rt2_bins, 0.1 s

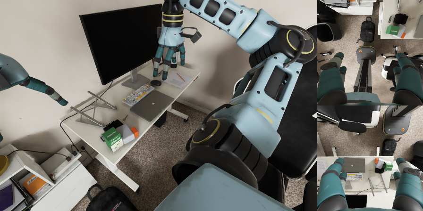R 321 -468 471, 0 0 -100, 0 100 0, 112, tips 19 -66 131, 19 66 131, -19 66 131, -19 -66 131. L 468 -83 471, 0 0 -100, 0 -100 0, 112, tips 19 66 131, 19 -66 131, -19 -66 131, -19 66 131. Camera 100 -72 692, 42 -61 -67, -83 -56 0

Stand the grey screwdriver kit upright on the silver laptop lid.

0 128 128 127 128 128 128 0 128 128 128 128 128 128 128 128 128 128 128 128 128 128 127 128 128 128 0 128 128 128 128 128 128 128 128 128 128 128 128
